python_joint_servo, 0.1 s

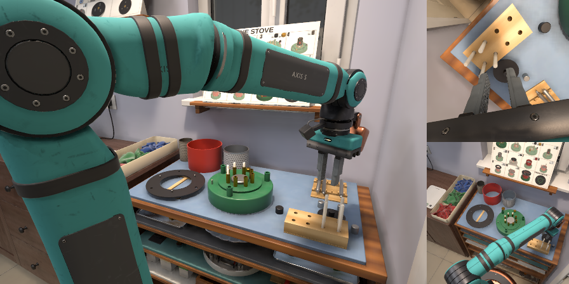R joints 17 -11 112 1 79 -1, 522 -140 167, 1 1 -100, 28 96 1, 26. Camera -87 -268 449, 73 61 -31, 63 -78 -3
arm.servo_j([0.298, -0.191, 1.953, 0.009, 1.374, -0.014])
arm.gripper.move(0.026)

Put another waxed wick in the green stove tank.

arm.servo_j([0.306, -0.189, 1.965, 0.001, 1.359, -0.022])
